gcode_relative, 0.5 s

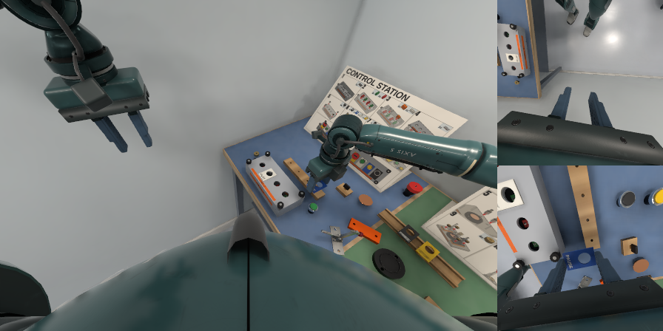R 428 -218 956, 0 0 -100, 47 -88 0, 54. L 362 216 1194, 0 0 -100, -34 94 0, 33. Base. Head 0 50. Camera 106 0 1430, 64 0 -77, 0 -100 0

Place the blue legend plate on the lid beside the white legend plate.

T1 G91 G1 X21.6 Y98.4 Z-2.6 A0.0 B0.0 C0.0 S44.0
